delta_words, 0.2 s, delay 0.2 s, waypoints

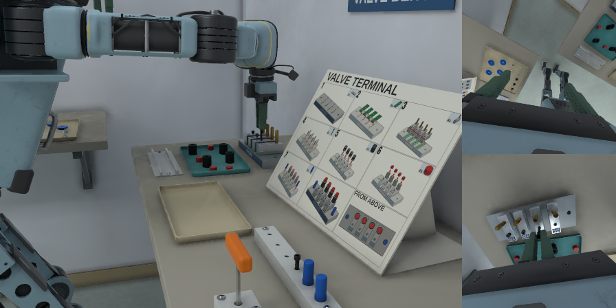R 81 283 1264, 0 100 2, 26 2 -97, 9. L -385 -9 1492, 0 100 0, 50 0 -87, 110. Base. Camera 381, 0 28 96, 100 1 0

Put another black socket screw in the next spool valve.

R right 1 down 4 close 9 L right 0 B500500500
